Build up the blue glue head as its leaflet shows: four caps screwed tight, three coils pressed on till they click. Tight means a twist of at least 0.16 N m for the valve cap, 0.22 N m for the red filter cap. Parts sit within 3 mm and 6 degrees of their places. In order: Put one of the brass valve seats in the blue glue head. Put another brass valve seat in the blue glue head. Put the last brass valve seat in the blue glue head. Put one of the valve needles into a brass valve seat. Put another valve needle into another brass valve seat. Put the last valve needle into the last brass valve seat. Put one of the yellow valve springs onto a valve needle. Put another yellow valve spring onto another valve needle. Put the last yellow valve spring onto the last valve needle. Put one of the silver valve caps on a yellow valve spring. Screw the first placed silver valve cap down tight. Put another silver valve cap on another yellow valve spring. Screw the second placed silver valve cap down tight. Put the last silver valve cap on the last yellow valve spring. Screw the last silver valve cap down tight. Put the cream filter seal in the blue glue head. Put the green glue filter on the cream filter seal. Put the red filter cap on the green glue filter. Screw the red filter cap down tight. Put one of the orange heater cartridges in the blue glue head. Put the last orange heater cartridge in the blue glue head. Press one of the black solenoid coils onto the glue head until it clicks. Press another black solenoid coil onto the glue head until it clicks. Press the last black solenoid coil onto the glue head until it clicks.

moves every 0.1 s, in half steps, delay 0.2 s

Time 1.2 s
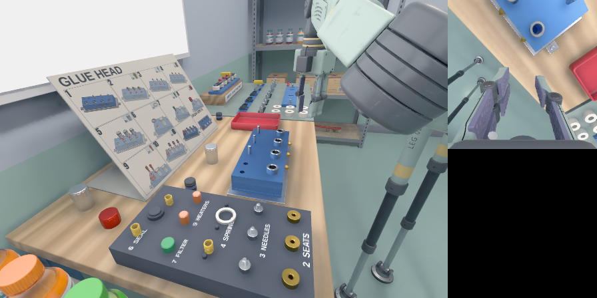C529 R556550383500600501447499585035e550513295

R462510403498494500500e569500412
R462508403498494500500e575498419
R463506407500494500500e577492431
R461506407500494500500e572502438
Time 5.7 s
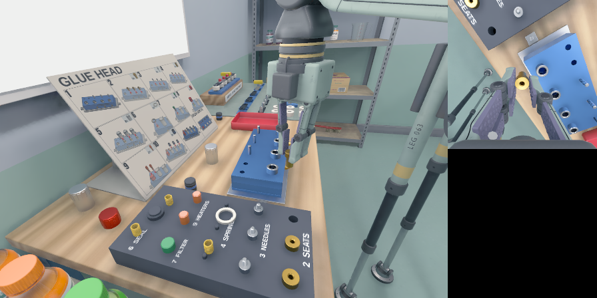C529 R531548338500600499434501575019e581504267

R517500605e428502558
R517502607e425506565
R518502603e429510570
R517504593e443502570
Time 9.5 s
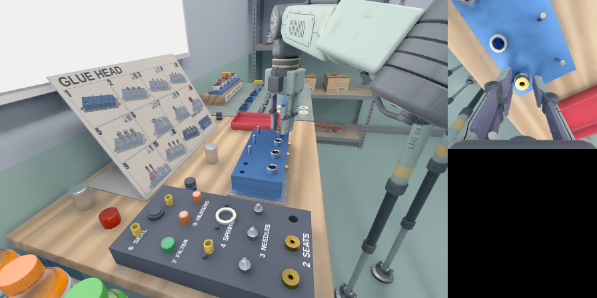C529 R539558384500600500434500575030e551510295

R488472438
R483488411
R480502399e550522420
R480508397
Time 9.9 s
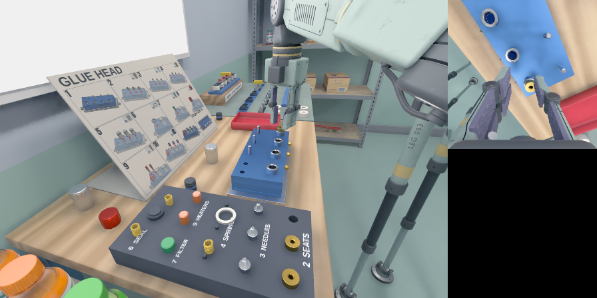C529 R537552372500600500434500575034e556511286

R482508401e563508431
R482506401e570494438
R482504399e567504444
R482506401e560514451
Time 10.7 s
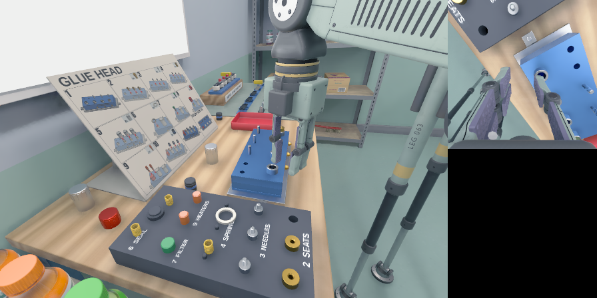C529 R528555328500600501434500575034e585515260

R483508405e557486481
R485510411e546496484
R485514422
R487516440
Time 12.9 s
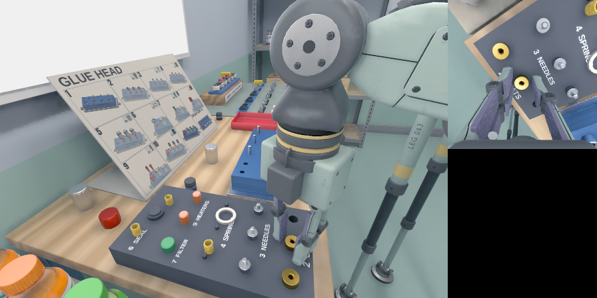C529 R522566298500600500434500575020e599521252

hold
hold
hold
hold
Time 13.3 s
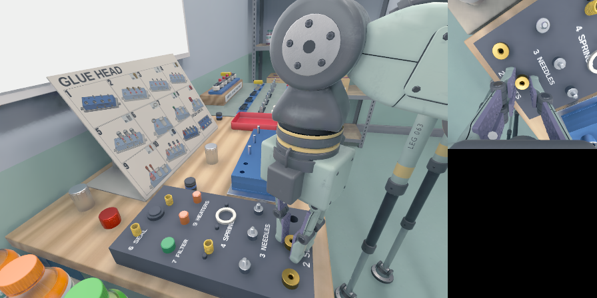C529 R522566298500600500434500575019e599521252

R500476500
R502452500e501470508
R503430508e496458514
R503422525e488458517
R507442559e477460521
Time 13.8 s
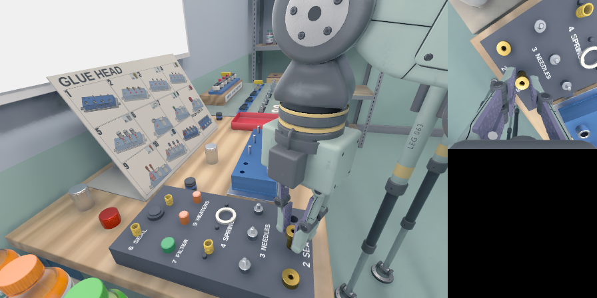C529 R523556298500600500434500575019e599516254

R513476588
R517492605
R517498605
R517500605e458474531
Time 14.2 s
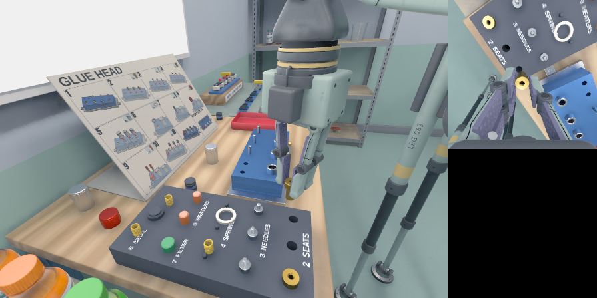C529 R525548316500600499434500575019e592509259

R518502603
R517502605
R517502609e430504544
R517502607e428506547
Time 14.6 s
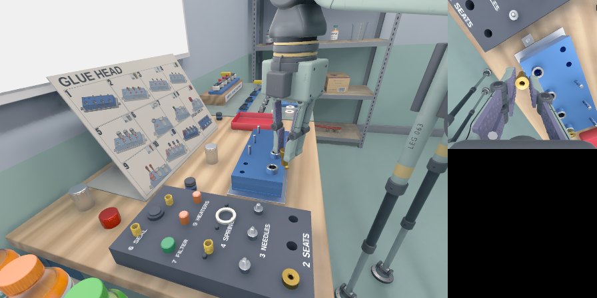C529 R529548339500600499434500575019e582503267

R516502601e437496553
R514502586e439508551
R511506576e444516545
R507514555
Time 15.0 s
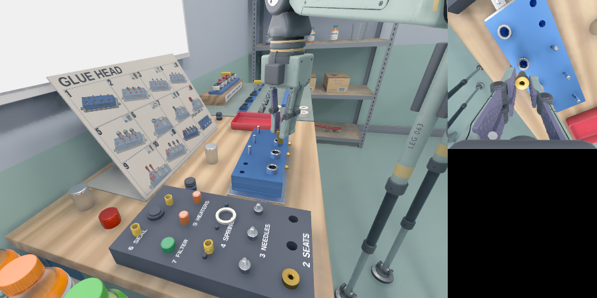C529 R533549361500600499434500575019e566504279

R506516533
R504512515
R501506504
hold
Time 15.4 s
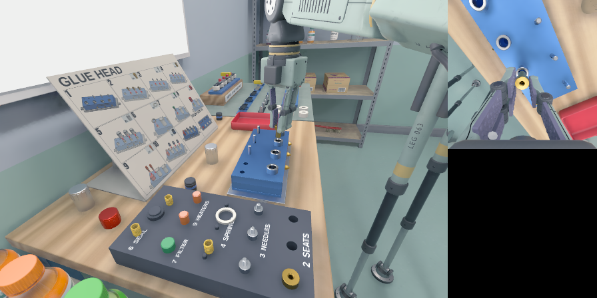C529 R534552369500600500434500575019e561505284

R500500498
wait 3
R502504500
R502508500
R502508500
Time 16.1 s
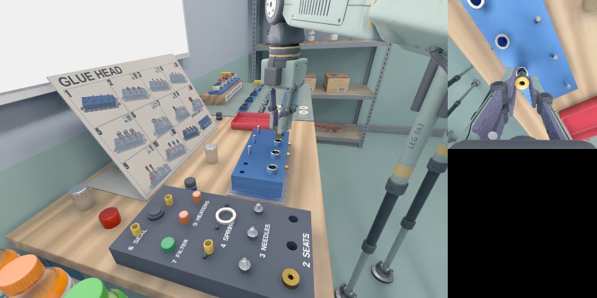C529 R534552369500600500434500575019e561505284

R500508500
R500510500
R500510500
R500510500
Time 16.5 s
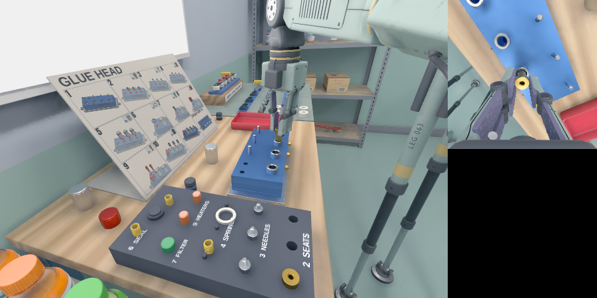C529 R534554369500600500434500575019e561506284

R500510500
R500510500
R500510500
R500508500
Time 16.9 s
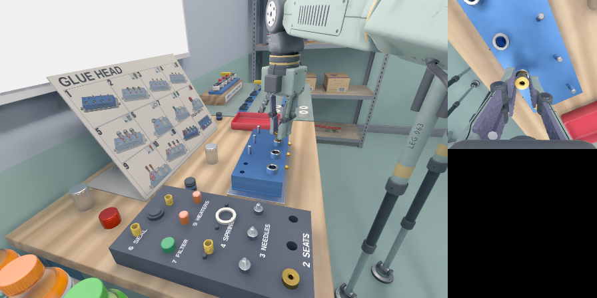C529 R534556369500600500434500575019e560507283

R500508500
R500508500
R500508500
R500506500
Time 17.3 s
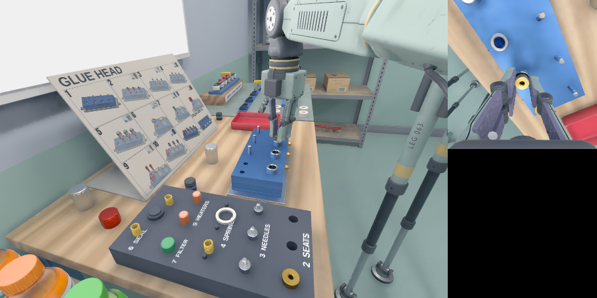C529 R534558369500600500434500575019e560508283

hold
hold
R500502500500500500514
R500502500500500500511
hold
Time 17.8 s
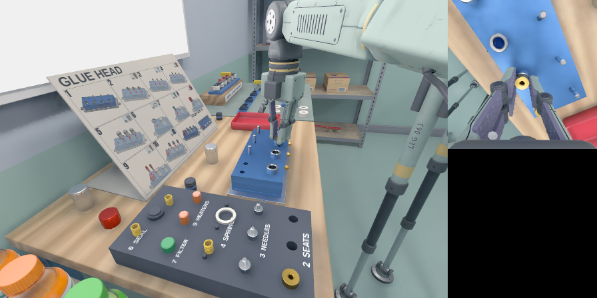C529 R534559369500600500434500575019e560508283

hold
hold
hold
R500488498500500500504
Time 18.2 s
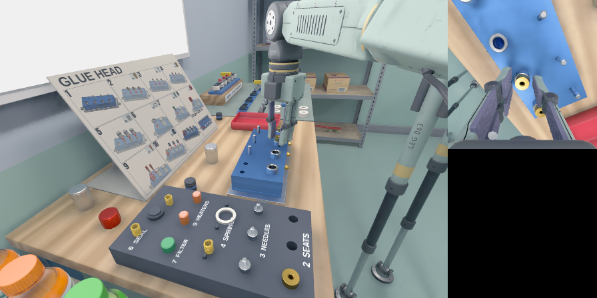C529 R534559369500600500434500575030e560508283

R499464494
R494458469
R488474430
R484492401e554518436
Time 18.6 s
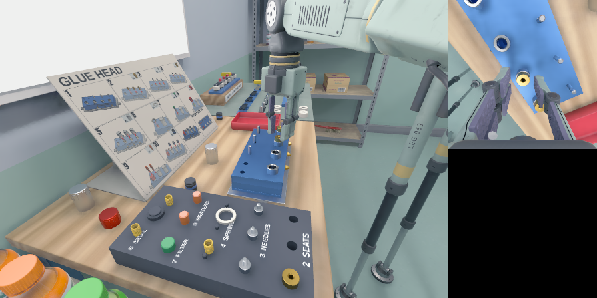C529 R534553366500600500434500575034e562507282

R479500391e561524433
R479504393e555528442
R479508393e555532446
R479512391e566510454
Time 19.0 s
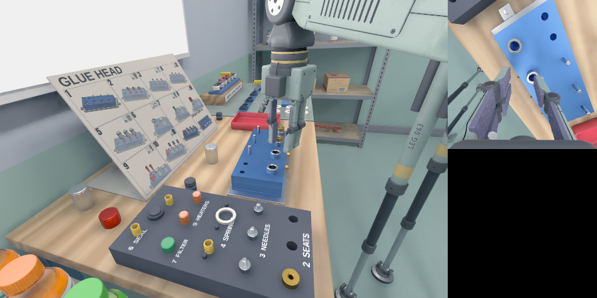C529 R530553344500600501434499575034e574512268

R478512388e571492462
R477510390e560504467
R475510392e546520471
R475512394e545504479
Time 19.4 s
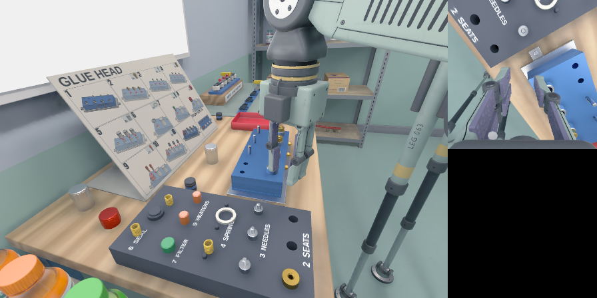C529 R525555319500600501434500575034e588515258

R479510393e548488486
R482510401e540498487
R483512411e524510489
R484516432e513514492
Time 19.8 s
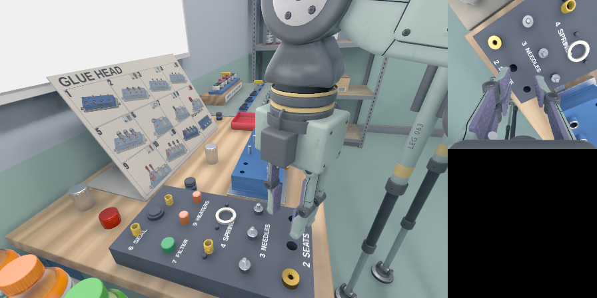C529 R520557296500600501434500575034e598515254

R491518457
R496516479
R499510494
R500504500
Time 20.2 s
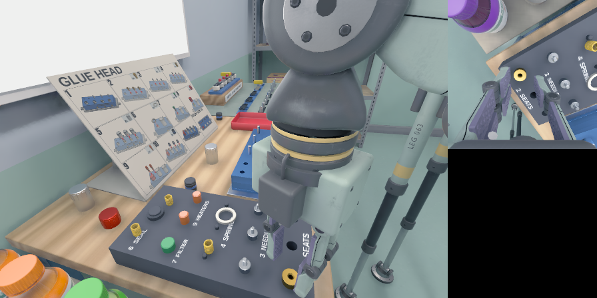C529 R518561285500600500434500575034e600519253

hold
hold
R500514500
R500526500
R500522498
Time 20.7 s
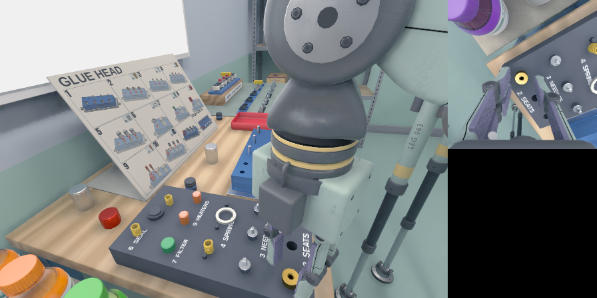C529 R518562285500600500434500575034e600519252

hold
R500502500
R500500502500500500476
hold
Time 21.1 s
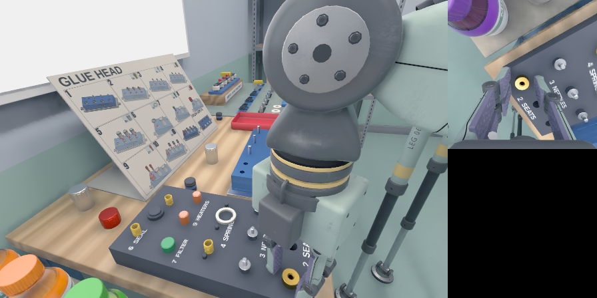C529 R518565285500600500434500575034e600521252

hold
R500500500
hold
hold
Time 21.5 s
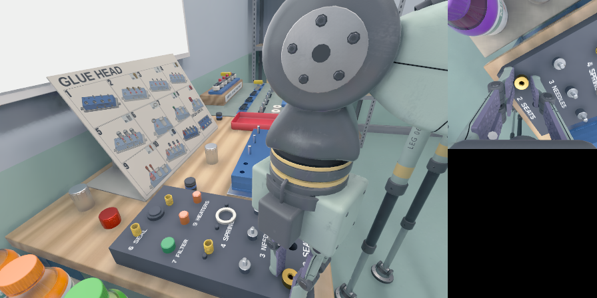C529 R518566285500600500434500575020e600521252

hold
hold
R500478500
R500454500e501474506
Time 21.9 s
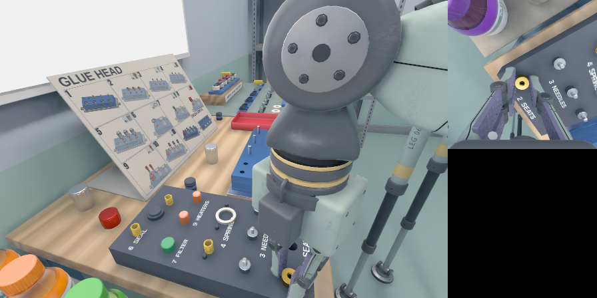C529 R518566285500600500434500575019e600521252

R503434510e495464511
R505430529e490460515
R509448560e486466516
R516474587e480474516
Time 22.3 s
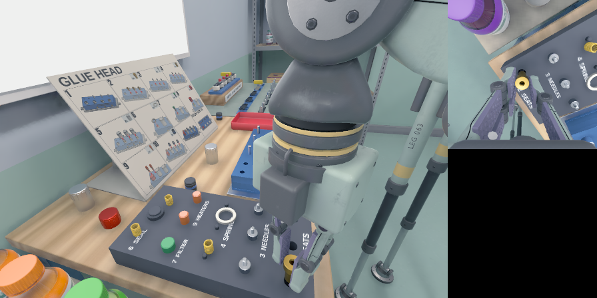C529 R518555287500600500434500575019e599514254

R516490599e474480517
R516494603e469478520
R518496603
R518498599
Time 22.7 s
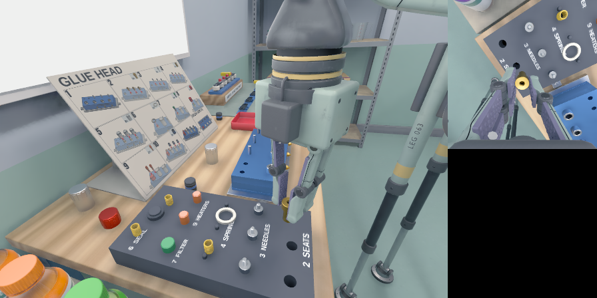C529 R521549306500600499434500575019e594508258

R518498599
R516496599e460476533
R516496603e445490536
R514498596e437508535
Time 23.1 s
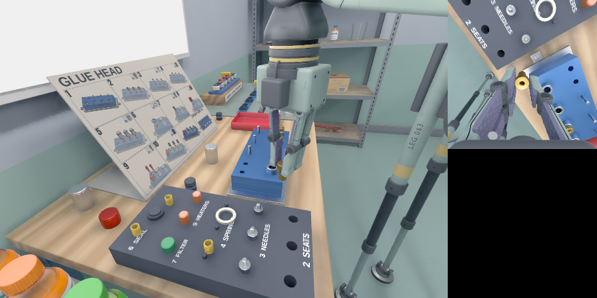C529 R525548328500600499434500575019e585503265

R514502586
R513506574
R510512554
R504518531
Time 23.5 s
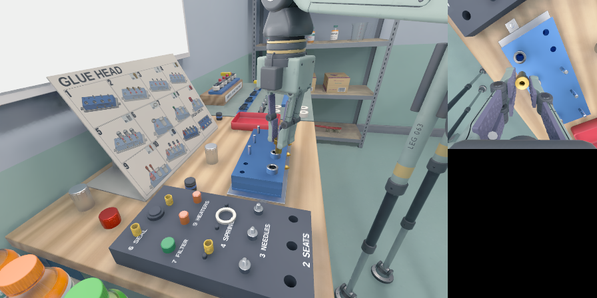C529 R529548349500600499434501575019e573503273

R501514512
R500508504
hold
hold
